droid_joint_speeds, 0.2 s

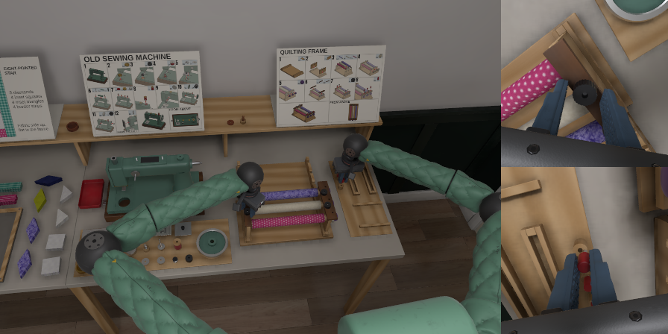R joints 82 41 -92 89 -96 82 -132, 869 -225 81, 0 0 -100, 0 100 0, 13. L joints 85 48 -91 112 -96 87 -163, 720 182 142, 0 0 -100, 74 67 1, 36. Torso joints 633. Base. Camera -58 310 1391, 61 -10 -78, -11 -99 4

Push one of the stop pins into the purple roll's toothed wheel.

[0.16, 0.01, 0.09, 0.32, 0.10, 0.22, 0.29, 0.93, 0.00, 0.00, 0.00, 0.00, 0.00, 0.00, 0.00, 0.67, 0.000, 0.000, 0.000, 0.00]
